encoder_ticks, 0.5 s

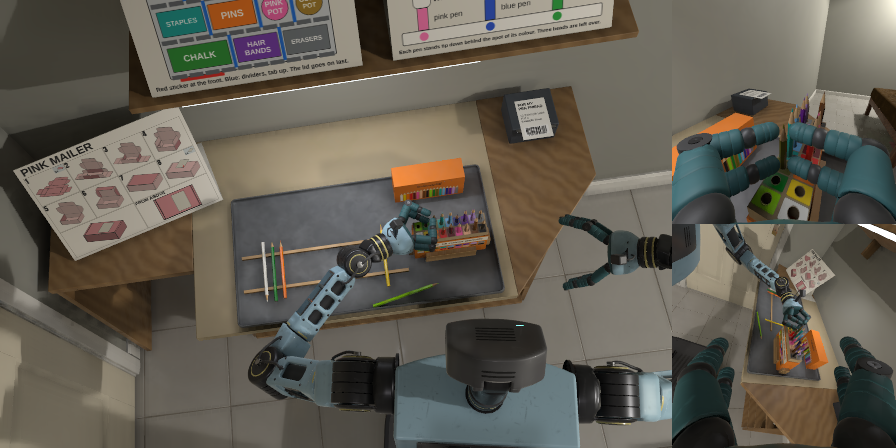R joints 9 61 21 129 -54 80 -156, 356 -181 318, 15 88 -44, 87 10 49, 112, tips 19 -66 131, 19 66 131, -19 66 131, -19 -66 131. L joints 7 48 -23 119 -80 25 -142, 496 85 153, 55 -83 -11, -83 -55 1, 7, tips 19 12 109, 19 -12 109, -19 -11 108, -19 11 109. Torso joints 606. Base. Camera -169 115 1729, 38 12 -92, 6 -99 -10
2155,2746,2291,3521,1430,2960,270,112,19,-66,131,19,66,131,-19,66,131,-19,-66,131,2123,2597,1786,3403,1141,2331,436,7,19,12,109,19,-12,109,-19,-11,108,-19,11,109,606,0,0,2048

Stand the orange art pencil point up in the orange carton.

2155,2746,2290,3521,1430,2960,270,112,19,-66,131,19,66,131,-19,66,131,-19,-66,131,2225,2819,1873,3381,1270,2654,513,8,19,12,109,19,-12,109,-19,-12,109,-19,11,108,606,0,0,2048
